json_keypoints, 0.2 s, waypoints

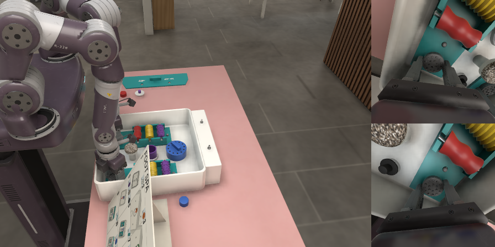R 226 -160 820, 0 0 -100, 71 -70 0, 51. L 220 41 821, 0 0 -100, 34 -94 0, 50. Base. Camera 380 -839 1637, 10 75 -66, 99 -13 0
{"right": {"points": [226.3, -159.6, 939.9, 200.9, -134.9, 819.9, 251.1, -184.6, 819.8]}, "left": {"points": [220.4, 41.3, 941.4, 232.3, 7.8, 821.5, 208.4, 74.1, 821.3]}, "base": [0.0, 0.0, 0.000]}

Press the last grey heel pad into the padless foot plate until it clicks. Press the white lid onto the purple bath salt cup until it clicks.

{"right": {"points": [226.1, -159.5, 940.2, 205.2, -138.2, 820.1, 247.9, -181.4, 820.3]}, "left": {"points": [221.0, 41.3, 941.8, 231.2, 12.8, 821.8, 210.3, 69.5, 821.8]}, "base": [-0.6, -0.5, 0.000]}
